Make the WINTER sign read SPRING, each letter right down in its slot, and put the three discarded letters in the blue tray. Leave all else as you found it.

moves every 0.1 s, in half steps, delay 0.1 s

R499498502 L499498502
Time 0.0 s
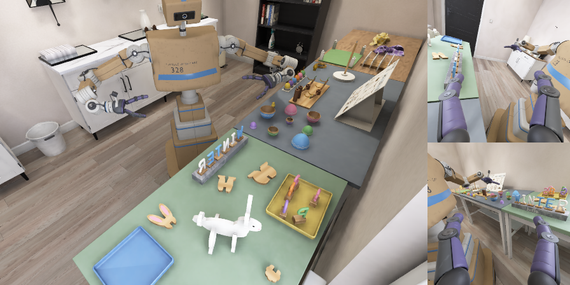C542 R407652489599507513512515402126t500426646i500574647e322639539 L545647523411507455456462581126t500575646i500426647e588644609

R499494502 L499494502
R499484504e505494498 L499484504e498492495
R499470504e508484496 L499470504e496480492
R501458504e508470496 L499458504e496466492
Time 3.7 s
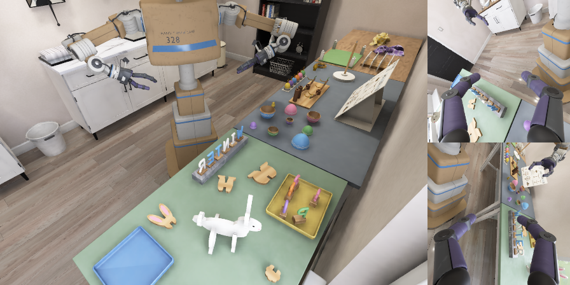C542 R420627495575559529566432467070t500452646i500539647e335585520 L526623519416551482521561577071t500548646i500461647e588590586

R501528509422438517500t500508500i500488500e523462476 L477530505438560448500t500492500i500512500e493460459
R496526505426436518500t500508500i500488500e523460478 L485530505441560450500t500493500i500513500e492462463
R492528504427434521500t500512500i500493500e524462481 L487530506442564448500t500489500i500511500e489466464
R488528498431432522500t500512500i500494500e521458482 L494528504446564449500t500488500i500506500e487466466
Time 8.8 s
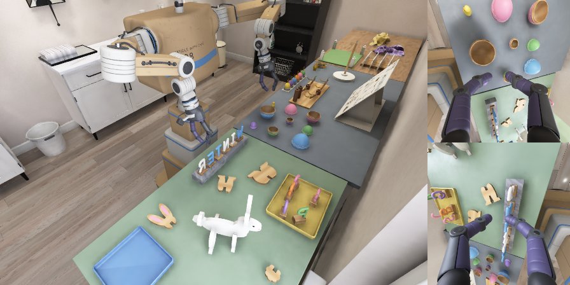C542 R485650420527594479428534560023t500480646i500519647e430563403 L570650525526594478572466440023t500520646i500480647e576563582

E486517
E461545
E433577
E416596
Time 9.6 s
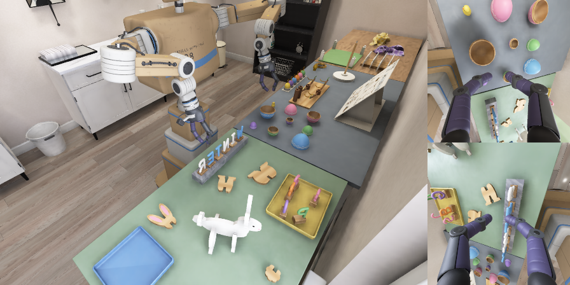C542 R485650420527594479428534560023t500480646i500519647e430563403 L571651524526594478572466440023t500520646i500480647e576563582

hold
hold
hold
hold
R500498504
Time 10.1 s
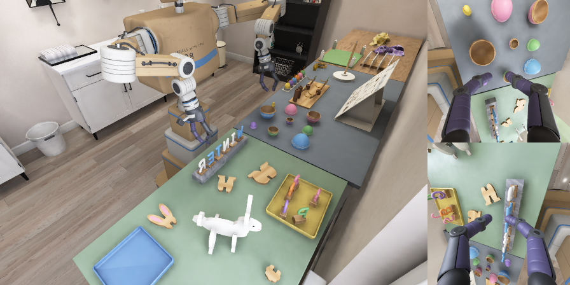C542 R485650420527594479428534560023t500480646i500519647e430563403 L571651525526594478572466440023t500520646i500480647e576563582

R511498516503500499500
R525502535506500502500
R550506562513498501500
R569508586522496502500
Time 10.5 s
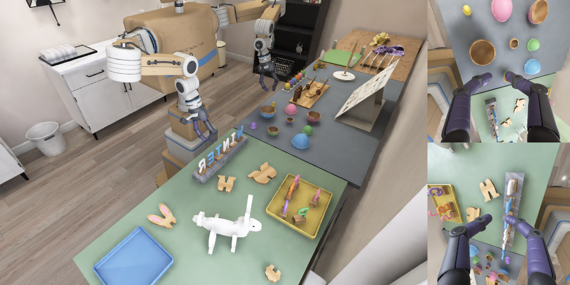C542 R491651427526595484427531561023t500480646i500519647e437564405 L570650524526594478572466440023t500520646i500480646e576563582

R582510599531496503500
R586512604536496504500e576520534
R586512604536496504500
R584510603535496501500
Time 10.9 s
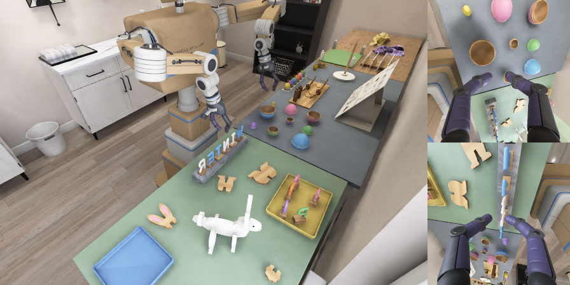C542 R509655448523597507425513564023t500480646i500519647e454567412 L571651525526594478572466440023t500520646i500480646e576563582

R577514596531498500500
R568518583526498500500
R548520559517498499500
R526518533508498498500
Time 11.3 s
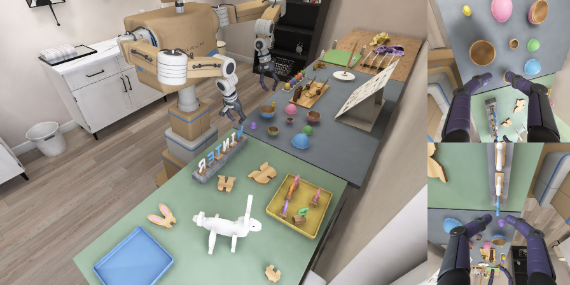C542 R523658466522594525424501564023t500480646i500519647e465575420 L571651525526594478572466440023t500520646i500480647e576563582

R509512515
R502502504501500498500
R498498499
hold
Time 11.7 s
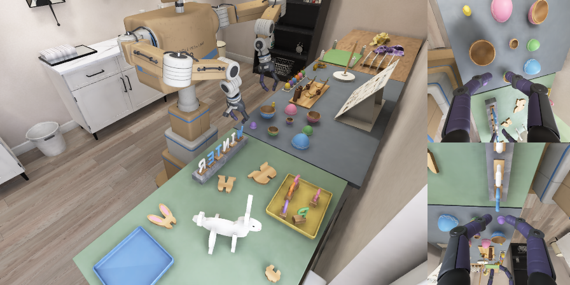C542 R525660468522594526423500564023t500480646i500519647e467576421 L571651525526594478572466440023t500520646i500480647e576563582

R496498500
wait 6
R497498498
hold
hold
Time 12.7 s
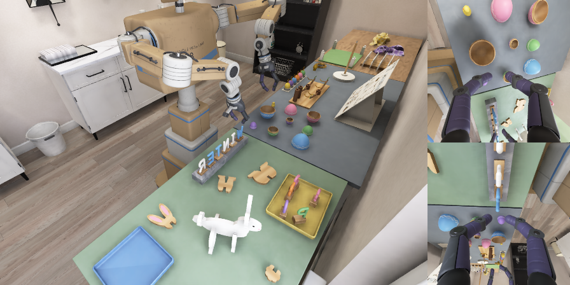C542 R525660467522594526423500564023t500480646i500519647e466576421 L571651525526594478572466440023t500520646i500480647e576563582

R497496501
R497498501
R502506504
R507520504
R505538503
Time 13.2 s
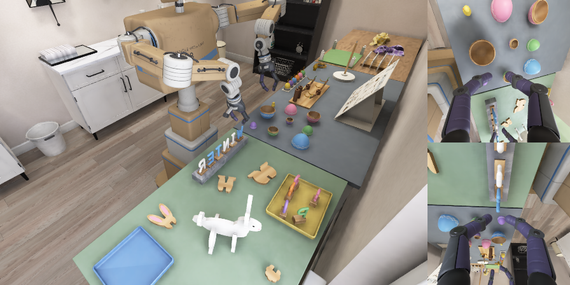C542 R526662468522594526423500564023t500480646i500519647e467578422 L571651525526594478572466440023t500520646i500480647e576563582

R502554501
R497560501
R497556501
R496544500
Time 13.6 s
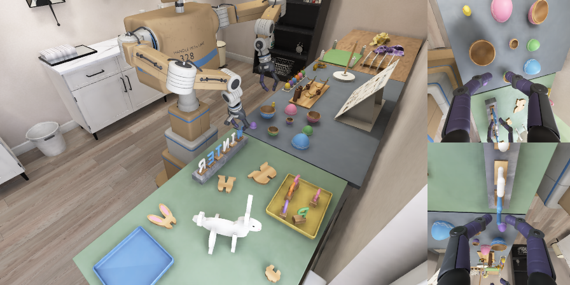C542 R527674468522594526423500564023t500480646i500519647e468586424 L571651525526594478572466440023t500520646i500480647e576563582

R497530501
hold
R497502501
hold
